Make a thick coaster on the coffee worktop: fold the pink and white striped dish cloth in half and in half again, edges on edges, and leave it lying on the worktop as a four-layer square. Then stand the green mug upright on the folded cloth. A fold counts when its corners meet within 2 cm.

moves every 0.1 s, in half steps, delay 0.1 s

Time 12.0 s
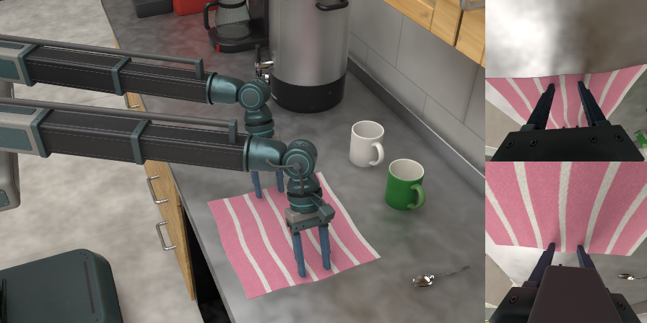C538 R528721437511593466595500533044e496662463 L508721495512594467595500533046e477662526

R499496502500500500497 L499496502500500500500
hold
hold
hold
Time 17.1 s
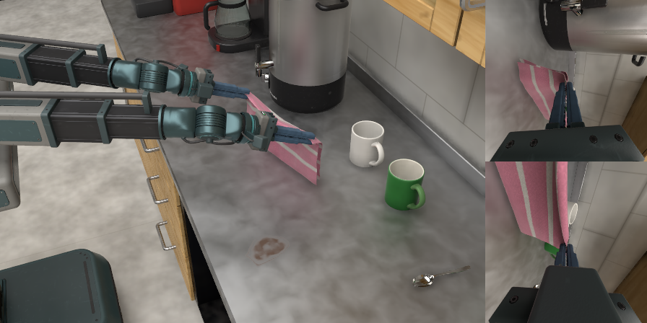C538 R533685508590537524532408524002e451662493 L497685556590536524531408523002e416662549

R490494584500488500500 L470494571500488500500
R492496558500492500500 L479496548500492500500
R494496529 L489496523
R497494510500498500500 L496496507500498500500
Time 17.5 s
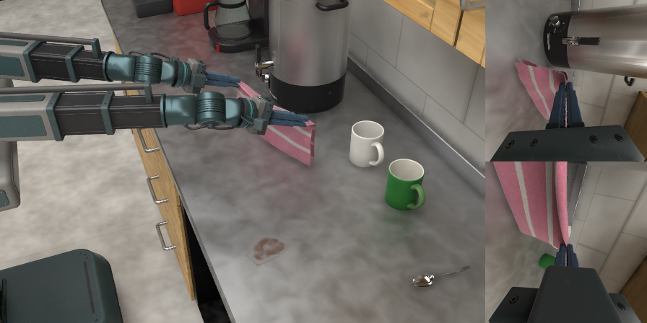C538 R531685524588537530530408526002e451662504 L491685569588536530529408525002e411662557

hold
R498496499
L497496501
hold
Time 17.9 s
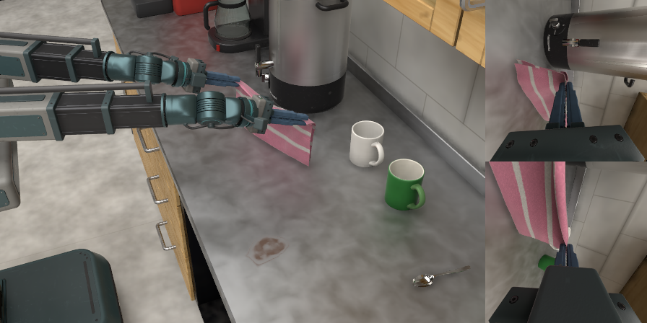C538 R531685525588537531530408526002e451662505 L492685569588536531529408525002e411662557

hold
hold
hold
hold
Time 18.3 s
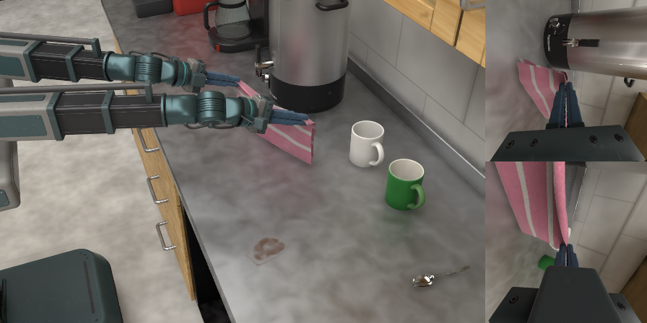C538 R531685525588537531530408526002e451662505 L491685569588536531529408525002e411662558

R485506489495500504500 L484506491495500504500
R472518477492500509500 L470520480492500509500
R459528464487500513500 L455530466487500513500
R449538456485500517500 L445538459485500517500
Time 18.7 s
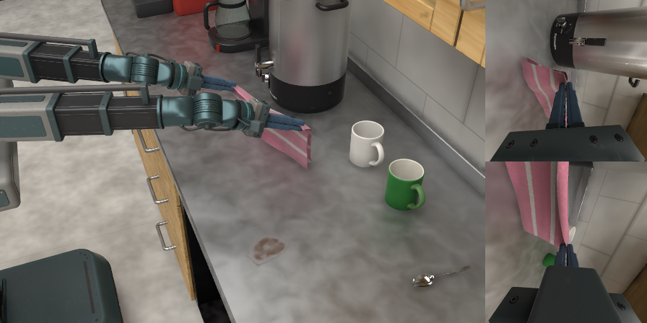C538 R526689520585543529535411530002e448662502 L486689565586543529534411530002e408662555

R445544451481500521500 L443546455482500519500
R444548453480500523500 L446550454480500523500
R448552458478500526500 L449552456478500526500
R452552460477500528500 L452554460477500528500
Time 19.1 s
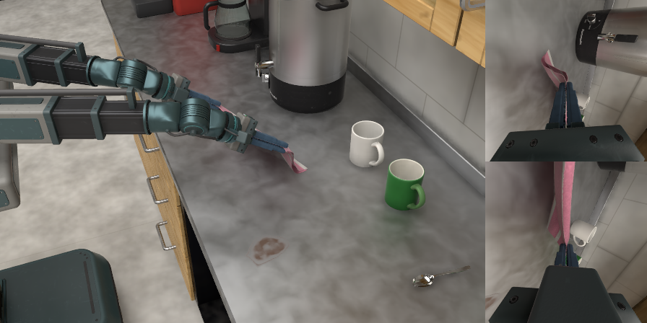C538 R516698511579558523546421541002e443662498 L476698557579557523546421540002e403662552

R457550463477500528500 L457552466477500528500
R459548467477500528500 L460548469475500527500
R463542472475500527500 L463544472475500527500
R464538474475500527500 L465540473475500527500
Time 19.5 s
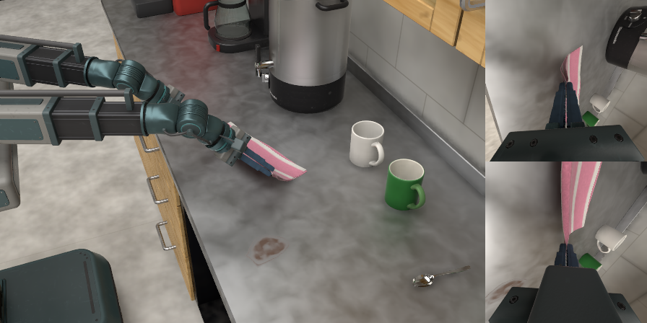C538 R507710503564577509561443554002e442662498 L467710549564576510561442554002e402662552

R467534474477500528500 L467536474477500528500
R469530475478500526500 L469530475477500528500
R474520480481500521500 L475522479481500521500
R484512488486500515512 L482512487486500515512
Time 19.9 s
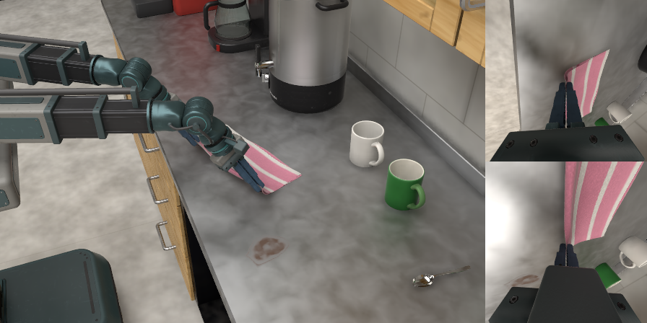C538 R501716498550587497569462561002e444662499 L461716544550587498569461561002e405662553

R490504494492500509500 L490504494493500508500
R494500499498500503527 L494500499498500503527
R494496499 L494496499500500500500
R494494499502500497529 L495494497502500497522
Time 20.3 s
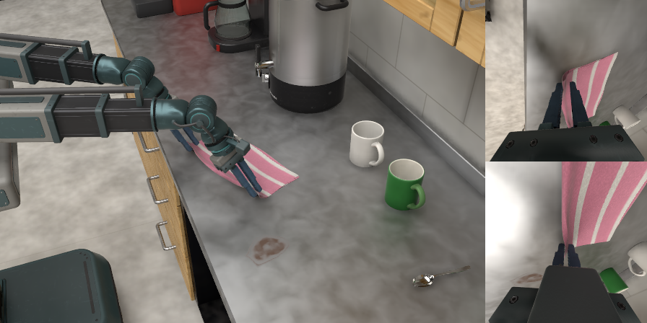C538 R500718496545589494571468563022e446662500 L459717542546589494571467562028e406662554

R494492499503500495500 L495492497503500495500
R493490496506500494500 L492492498506500494500
L494494499
hold
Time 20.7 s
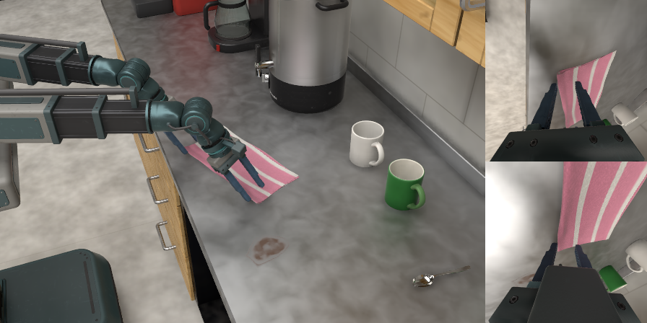C538 R499717496548588496570464562036e444662499 L458717542548587497570463561036e404662553

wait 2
L497496501
hold
R497492498503500495505 L494492499503500495505
R496484495509498489500 L490484494512498488500
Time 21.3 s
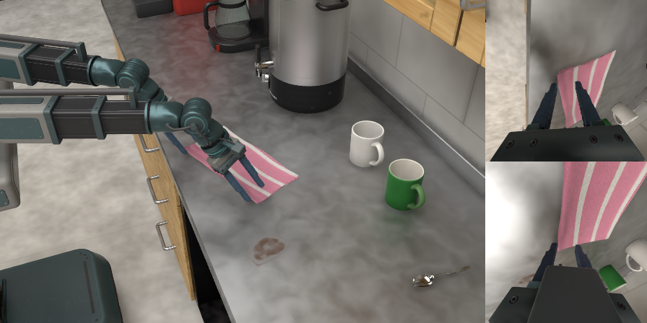C538 R499717496548588496570464562036e443662499 L458717541549587497570463561036e403662552

R491474492517498480515 L484474491518498481514
R485460489523500472500 L484460488523498472500
R473458491525508473509 L498458496521508473516
R455464494526518480500 L521470508513524482500
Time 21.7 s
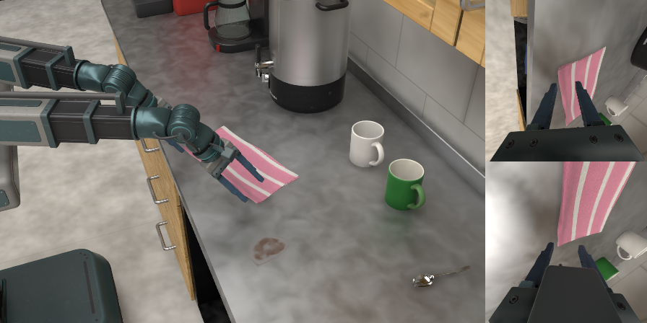C538 R498712494559580506564449557051e435662492 L456712540560580508563447557043e395662546

R447476504523528488500 L547484523503536490500
R447484511520532493500 L560488528497542494500
R455488518521534496500 L565488531497544494500
R464490523523536497500 L562486529500544493500
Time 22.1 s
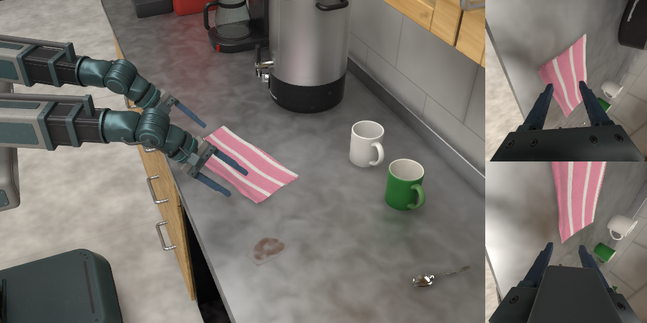C538 R486707494569572507567433532053e417662494 L466708544568573493570439536052e401662558

R472494528522536499500 L557490522501544494500
R478498533521536500500 L551498512503544499500
R483502537520536502500 L549504499502544504500
R484506539520536505500 L547508491503544506500
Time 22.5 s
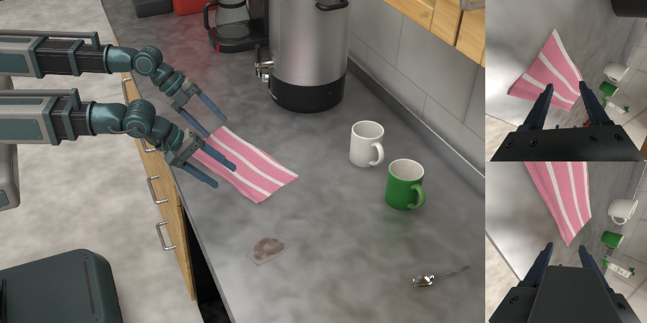C538 R481707501570571499571430502053e412662503 L479707547563572472577437512052e416662570

R484508539519536507500 L542510488502544508500
R485510538518536506500 L540508484499544509500
R486510536518534506500 L536506482499544509500
R486510536519534507500 L529506482501544510500
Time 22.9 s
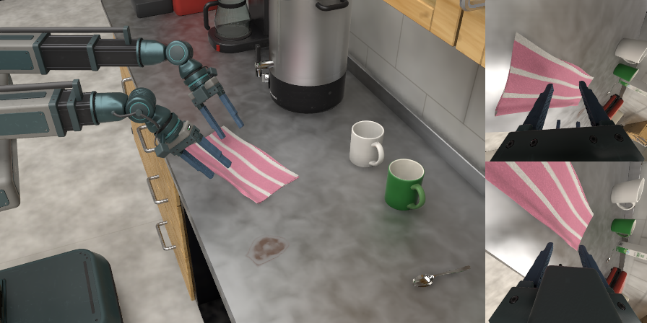C538 R478708508566574491571434477053e412662511 L487709545549576456580442489052e431662575

R487514534523532509500 L524508484504544509500
R491518532528528512500 L518508485505542508500
R497522528534522513500 L514510488507538509500
R500522528538518515500 L511510490507534509500
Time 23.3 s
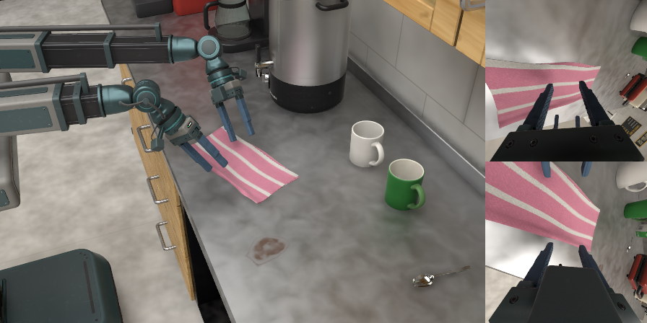C538 R476713516558581491566447447053e416662517 L494712541525580445575448459052e454662577

R502520524540514519500 L508510491509530508500
R504516521540510519500 L507510492509526508500
R508510518540506519500 L504510493511524509500
R509504517540504519500 L504510493510522511500
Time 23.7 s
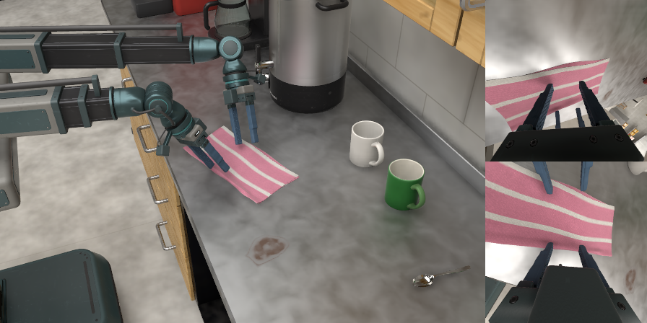C538 R477717521546588510566474429053e424662511 L496715539508584447567456441052e466662575

R508498514535502519500 L502510497511518509500
R506494510527500513500 L501506498509512508500
R501492505517500507500 L497502501507506504500
R499494502 L497498501
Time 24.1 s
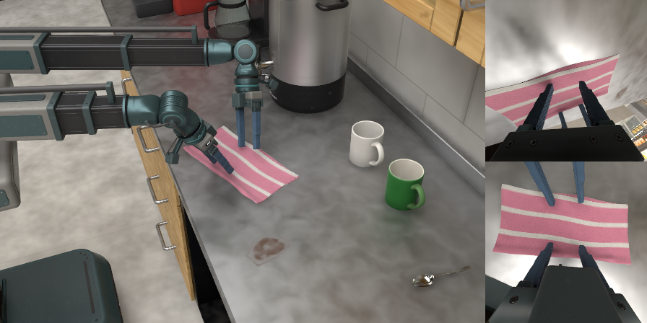C538 R479717523536588530566498425053e431662503 L497717538497588452562465430052e473662571

hold
L497496501500500500500
hold
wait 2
R501498503499500502500
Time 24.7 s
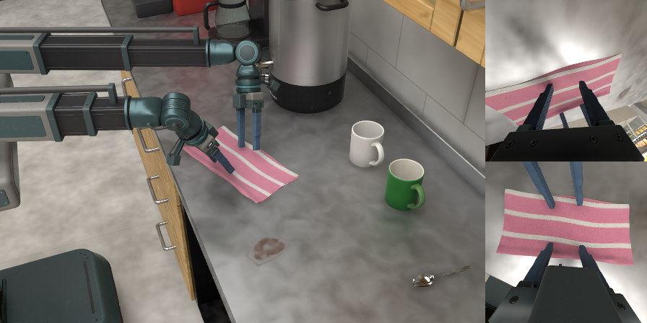C538 R479717523536588531566500425053e432662503 L496717538496588453562465429052e473662571

R503500502
R503498502
hold
hold
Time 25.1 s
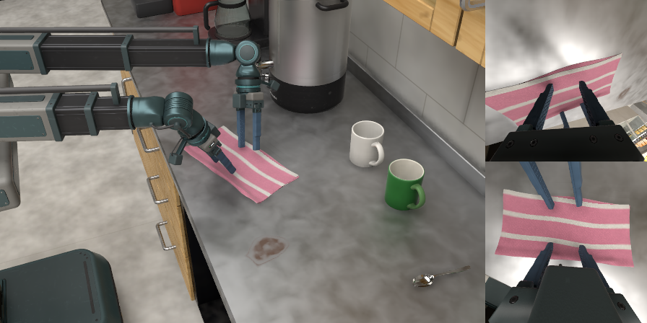C538 R480717523535588531566500425053e433662504 L496717538496588453562465430052e473662571

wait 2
R497498501499502502500 L498498499503502506500
R500498500 L499502497508502514500
R502498501 L500504496511502520500
R502498501497500501500 L499502495515502523500
R502500501 L499500495514502524500
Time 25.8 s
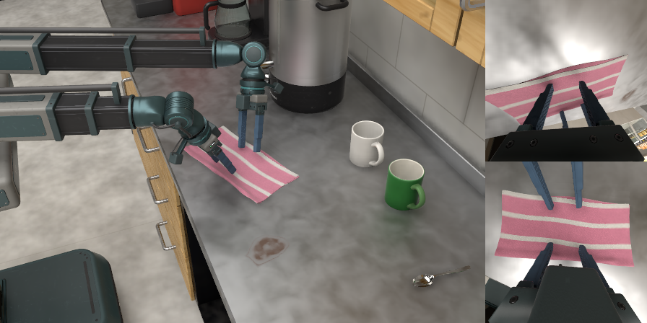C538 R481718523534589530565501424053e434662504 L496718538488590458564474427052e478662568

R500500500497502501500 L497496494515504525500
R499498502 L496494495515504525500
R499498502499502502500 L496492495512502519500
R500500500 L497494498507500509500
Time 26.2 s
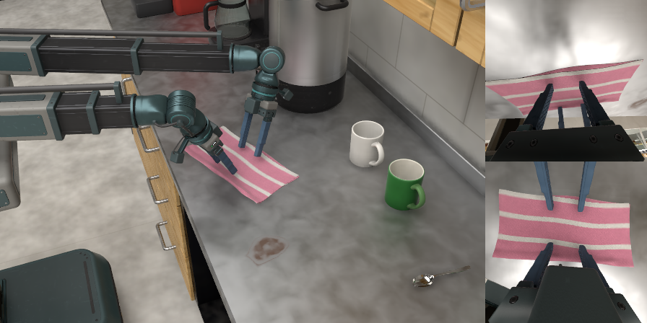C538 R481718524534590528565500424053e434662505 L496718536470590469565495424052e489662561

R500500500498500503500 L497498501503500502500
R497500501 L499500502504500498500
R497500501496500502500
R497500501496500502500 L500498500502500497500
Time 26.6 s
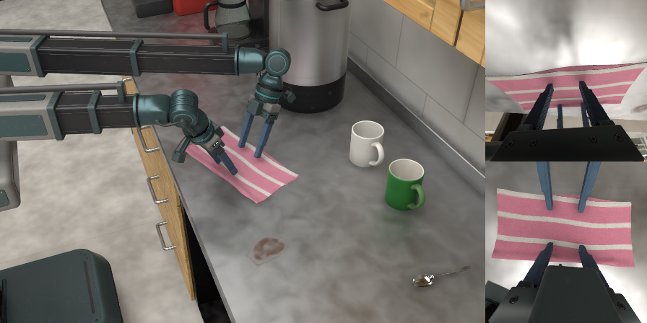C538 R481719524532591527564500424053e436662506 L496719536467590472565500424052e491662558

R499500502498500503500 L499500502502500497500
R497500501498500503500 L497500501502500497500
R497500501496500502500 L497500501502500497500
R497500501496500502500 L497500501502500497500
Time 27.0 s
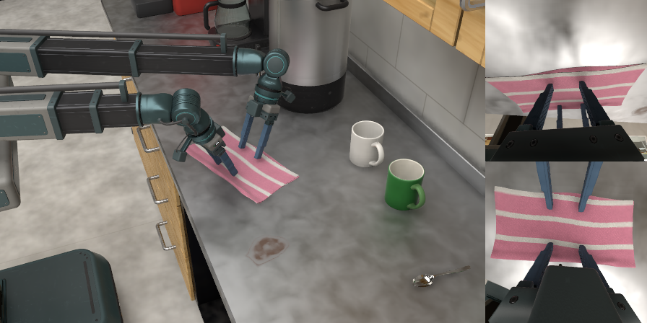C538 R481720523530592526564500424053e437662506 L496719536469591474565500424052e490662558

L499498502502500497500
hold
hold
L497496501
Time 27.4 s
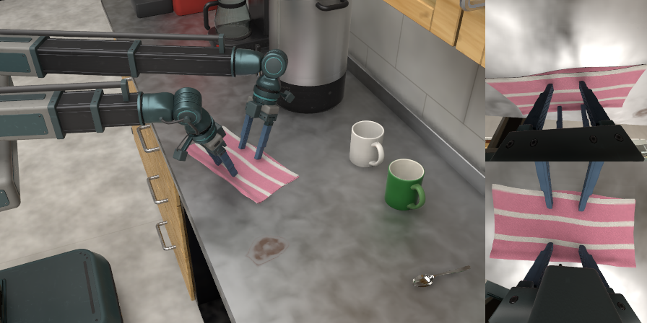C538 R481720523529593524564500424053e438662507 L497720536471592475565500424052e489662557

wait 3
R499498502
R499500502 L497498501
R499502502 L497502501
R497504501 L497504501
R499496502 L499496502
hold
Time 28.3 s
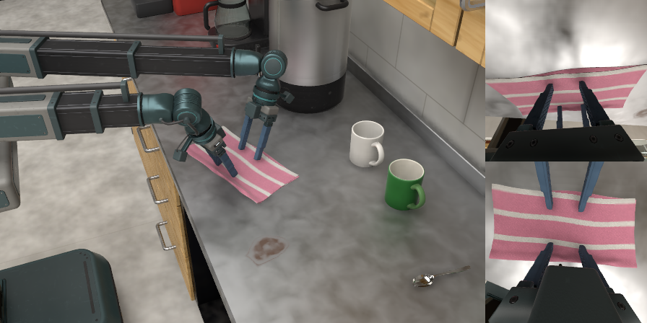C538 R481721524529592524564500423052e438663507 L496720536471592475565500424052e489663557

hold
L496496500
hold
hold
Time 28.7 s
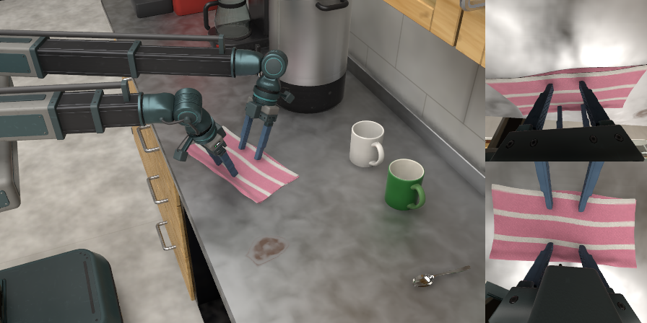C538 R481720524529593524564500423052e438662507 L496720536471592475565500424052e489662557

R496498500499500502500 L498498499501500498500
R496500500498500503490 L497500498502500497490
R497500498497500501490 L497500498501500498490
R497500498498500499490 L495498497500500500490
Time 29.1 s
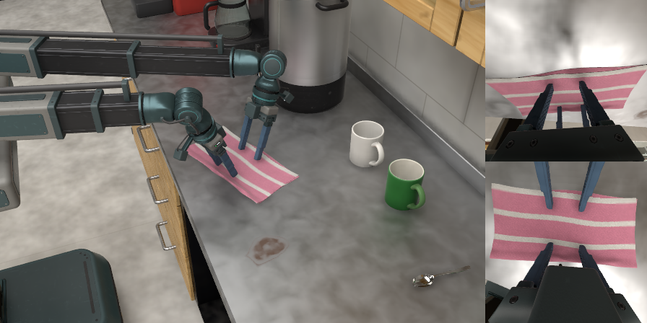C538 R481720524528593523564500423053e438662508 L496720536472593476565500424052e489662556

hold
R498500496499500502490 L495498497
R496500495499500502490 L496498495499500497490
R496498495497500501490 L496498495499500497490
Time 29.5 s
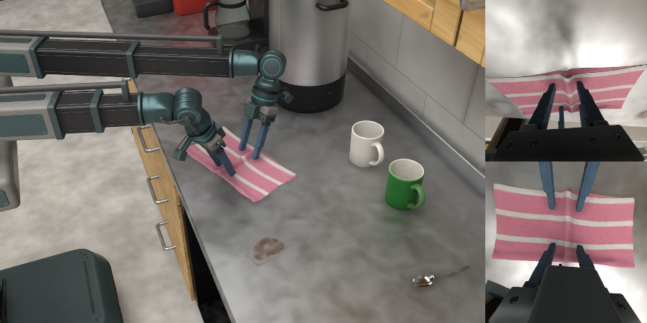C538 R481721523528593524564500423043e438662507 L496720536472593476565500424035e488662556

L496498495500500500490
R497500498500500500490 L496498495500500500490
R497500498500500500490 L498498496498500499490
R497498498500500500490 L498498499498500499490
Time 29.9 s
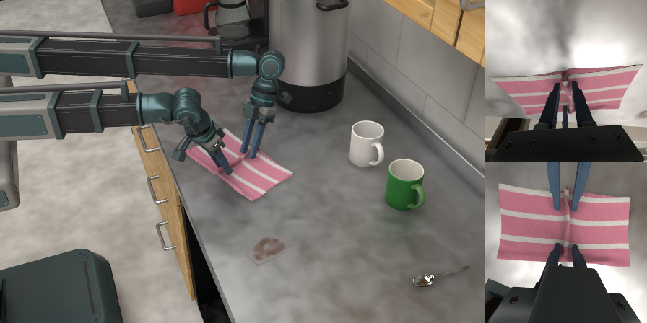C538 R480721523528593524564500423023e438662507 L495720535472593476565500424016e488662556

R498500499500500500490 L500498500500500500493
R501500498497500501493 L500498500500500500493
R498500499497500501493
R498498499
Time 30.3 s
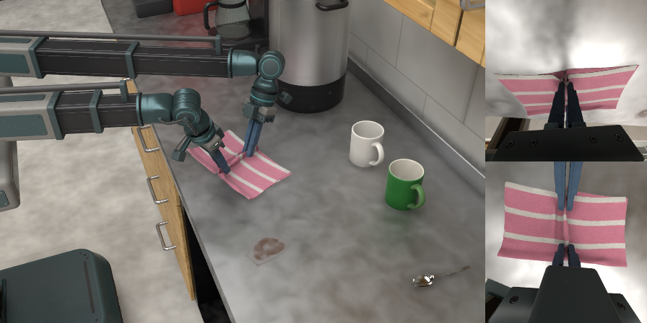C538 R480721523528593523564499423007e437662507 L495720535472593476565500424004e488662556

hold
L498500499
R498498499497500498500 L498500499498500496500
R498498499491500492500 L501498498492500490500
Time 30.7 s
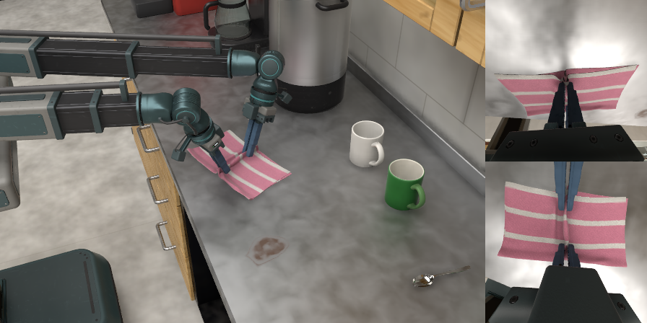C538 R480720523529593523564499424007e437662507 L495720535473593475565499424005e487662556

R500496500483500485500 L501496498485500486500
R501492498476500481490 L501492498477500480500
R502488497474500478500 L502488497474500478500
R503480495472500477500 L502482497473500475500
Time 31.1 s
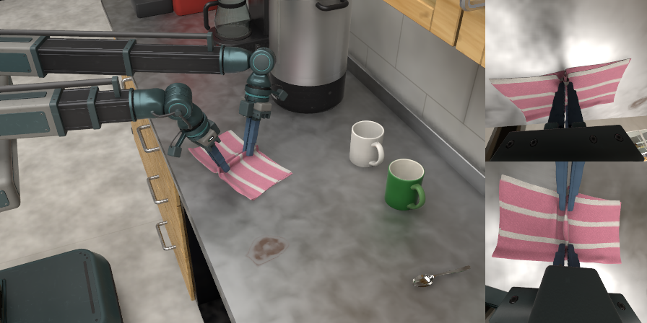C538 R480720523538592511564483425006e432662512 L495720535482592464564483425004e482662561

R501474494472500477500 L503474495473500475500
R502470492472500477500 L503468495472500477500
R506466490474500478500 L507466492472498477500
R510462487474500478500 L512462488473498475500
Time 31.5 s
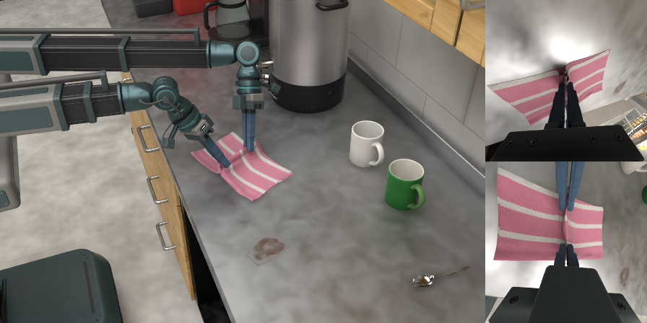C538 R482714521555583492558455432003e423662521 L497714533499583444558455432004e471662571

R509458484472502477500 L513458487473500475500
R510454483472502477500 L514454485472500477500
R514452480472500477500 L516452481474500478500
R517448475472500477500 L518448478474500478500
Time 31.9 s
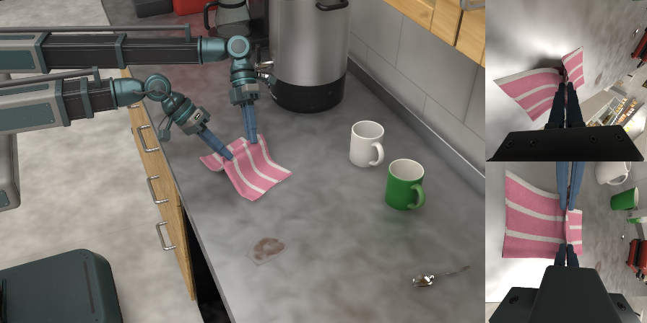C538 R485706517568569476548433443003e418662526 L500706529512569429548433443004e466662576

R520444474472500477500 L520444474472500477500
R521440473472500477500 L522440474473500475500
R523438469473500475500 L525438473473500475500
R527434465473500475500 L528434468472500477500
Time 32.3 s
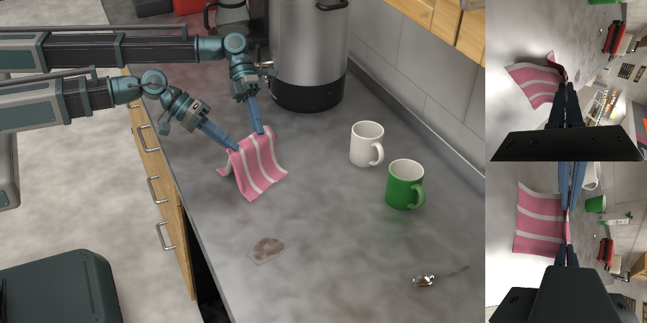C538 R489696512577554466537418456003e417662527 L504696524521554418537418456004e465662578

R524440468475500479500 L525440469476500481500
R518454473481500484500 L521454475481498484500
R510468483490502489500 L513468487488498488500
R502482492494502494500 L503482495
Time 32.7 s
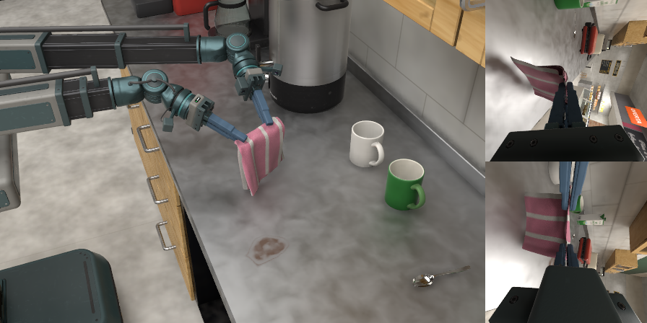C538 R495686506583537459526408469003e418662526 L509686518527537411526408469004e466662577

L500492500498500499500
hold
hold
hold
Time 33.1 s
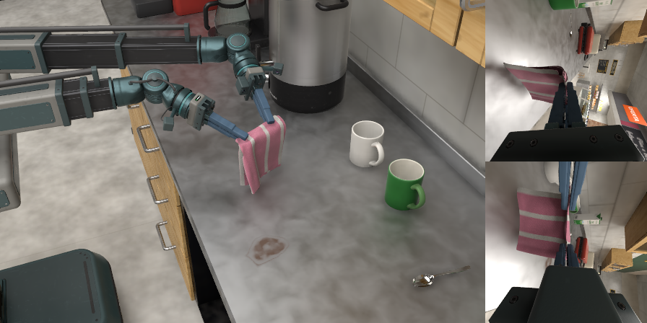C538 R495685506584535458524408471003e418662526 L510685518528535411525408471004e467662576

hold
hold
hold
hold
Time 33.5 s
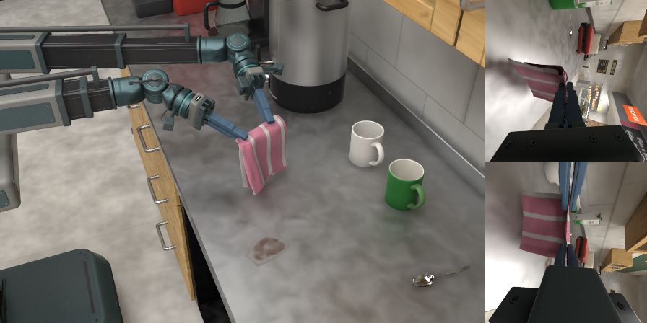C538 R495685506584535458524408471003e418662526 L510685518528535411525408471004e467662576

hold
hold
hold
hold
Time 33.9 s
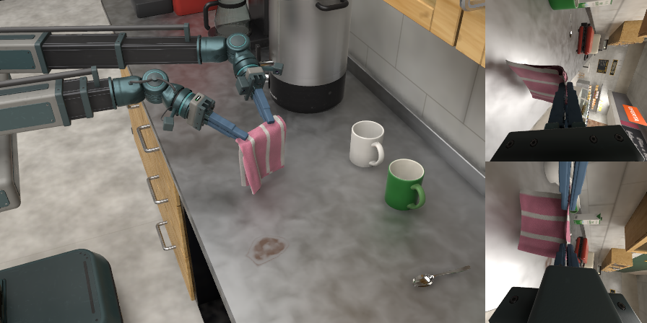C538 R495685506584535458524408471003e418662526 L510685518528535411525408471004e467662576

hold
hold
hold
hold
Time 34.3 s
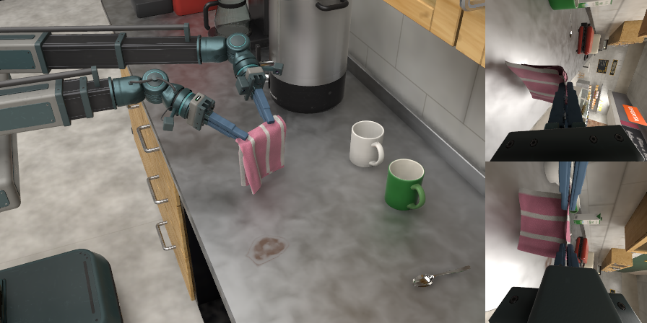C538 R495685506584535458524408471003e418662526 L510685518528535411525408471004e467662576

hold
hold
hold
R495500501502500501500 L495500504
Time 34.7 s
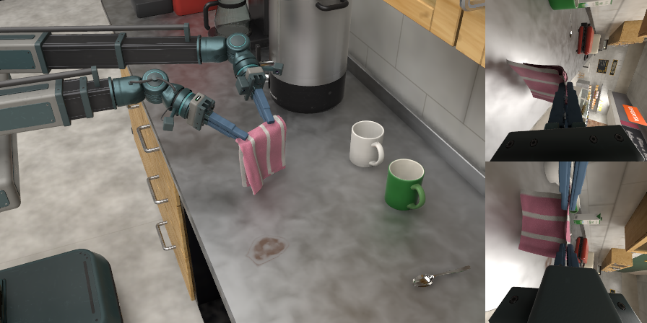C538 R495685506584535458524408471003e418662526 L510685518528535411525408471004e467662576

R487510511504500505500 L486508515504500505500
R476520525509500508500 L475520527509500508500
R462530540515502511500 L464532541515500511500
R452540551519502516500 L453540552519500516500
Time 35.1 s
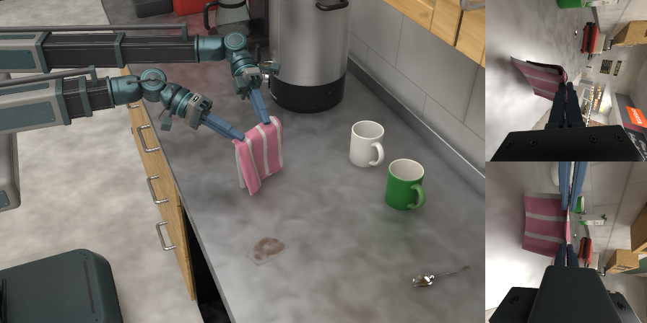C538 R491689511582542461529411465003e415662528 L506689523526542413529411465004e464662579

R450546554521500519500 L450546557521500519500
R451550555523500520500 L451548555523500520500
R453552552526500522500 L453552552526500522500
R457554549528500523500 L457554549528500523500
